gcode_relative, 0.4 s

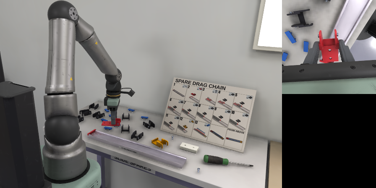R 408 48 101, 0 0 -100, -89 -45 0, 42. Base. Camera -469 -567 603, 83 45 -32, 48 -88 2

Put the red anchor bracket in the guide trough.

G91 G1 X-15.2 Y19.8 Z-7.0 A-0.1 B0.0 C-15.7 S31.9
